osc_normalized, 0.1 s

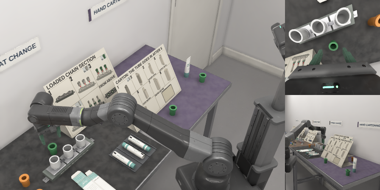R 667 -432 109, 0 0 -100, 96 28 0, 67. Base. Camera 669 663 1307, -28 -69 -67, -93 37 2

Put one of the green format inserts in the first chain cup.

[0.002, 0.000, -0.045, 0.000, 0.000, 0.000, -0.22, 0.000, 0.000, 0.000]
